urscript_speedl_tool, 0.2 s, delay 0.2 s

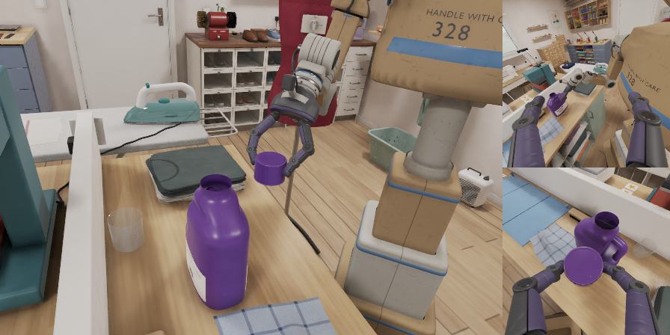R 52 296 536, -37 71 -60, -85 0 53, 50, tips 0 -38 146, 0 29 146. L 522 -45 528, -83 29 48, 53 14 83, 126, tips 0 75 146, 0 -74 147. Camera 519, 3 50 87, 100 -6 0

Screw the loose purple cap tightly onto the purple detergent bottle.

speedl(in_tool([0.069, 0.140, -0.036, 0.65, -0.05, -0.67]), a=5) # right
rq_move(185) # right
set_thumb([0.000, 0.000, 0.000]) # right
set_index([0.000, 0.000, 0.000]) # right
speedl(in_tool([-0.004, -0.001, -0.008, 0.00, 0.00, 0.00]), a=5) # left
rq_move(0) # left
set_thumb([0.000, 0.000, 0.000]) # left
set_index([0.000, 0.000, 0.000]) # left
